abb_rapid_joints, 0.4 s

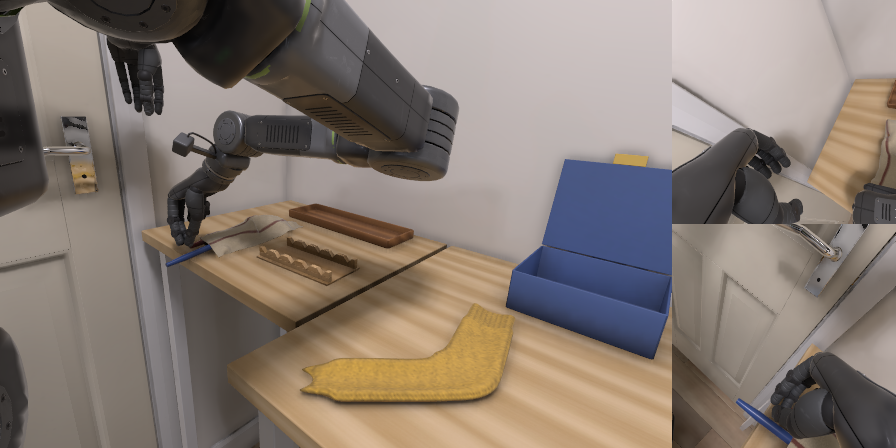R joints 52 53 -65 103 78 -51 -3, 448 -167 33, -12 11 -99, 68 74 0, 0, tips 16 41 124, 24 53 125, 6 51 125, -10 41 61, -21 40 55. L joints 101 -3 -86 75 62 -90 80, 519 -117 262, 0 0 -100, -100 -5 0, 40, tips 15 -19 124, 21 -74 125, 4 -75 125, -12 -75 122, -28 -77 109. Torso joints 328. Base. Camera -242 -285 273, 93 -22 -30, -22 -97 3
T_ROB_R: MoveAbsJ [52.3,53.4,-65.0,103.4,77.9,-51.3,-3.1], vmax, fine, tool0;
T_ROB_R: g_MoveTo 0.0;
T_ROB_R: Set_thumb [15.6,40.6,124.1];
T_ROB_R: Set_index [24.0,52.5,124.8];
T_ROB_R: Set_middle [6.2,51.1,124.9];
T_ROB_R: Set_ring [-9.7,41.4,61.0];
T_ROB_R: Set_little [-21.3,40.0,55.3];
T_ROB_L: MoveAbsJ [100.9,-3.0,-86.2,75.5,61.9,-89.8,80.2], vmax, fine, tool0;
T_ROB_L: g_MoveTo 40.1;
T_ROB_L: Set_thumb [15.0,-19.3,124.4];
T_ROB_L: Set_index [21.1,-74.2,125.3];
T_ROB_L: Set_middle [4.2,-74.6,125.2];
T_ROB_L: Set_ring [-12.4,-74.9,122.1];
T_ROB_L: Set_little [-27.7,-77.0,109.2];
Set_torso [328.0];
Set_base [0.0,0.0,0.0];

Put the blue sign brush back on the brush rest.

T_ROB_R: MoveAbsJ [50.7,54.0,-66.7,113.3,57.1,-53.5,15.6], vmax, fine, tool0;
T_ROB_R: g_MoveTo 21.6;
T_ROB_R: Set_thumb [14.6,28.6,124.1];
T_ROB_R: Set_index [24.0,65.5,124.8];
T_ROB_R: Set_middle [6.2,65.1,124.9];
T_ROB_R: Set_ring [-10.4,41.5,65.3];
T_ROB_R: Set_little [-21.5,39.1,58.6];
T_ROB_L: g_MoveTo 40.3;
T_ROB_L: Set_thumb [15.1,-19.3,124.5];
T_ROB_L: Set_index [21.1,-74.2,125.4];
T_ROB_L: Set_middle [3.7,-74.5,125.2];
T_ROB_L: Set_ring [-12.4,-75.3,122.0];
T_ROB_L: Set_little [-27.7,-77.8,109.2];
